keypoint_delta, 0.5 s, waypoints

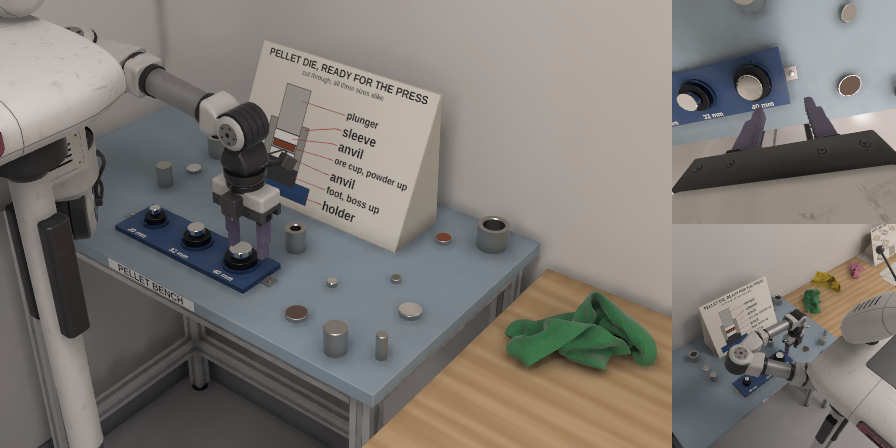R -146 904 1354, -1 100 2, 79 2 -61, 55. Base. Camera 992, 0 54 84, 100 0 0

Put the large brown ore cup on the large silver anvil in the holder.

R587510413502501500502499500
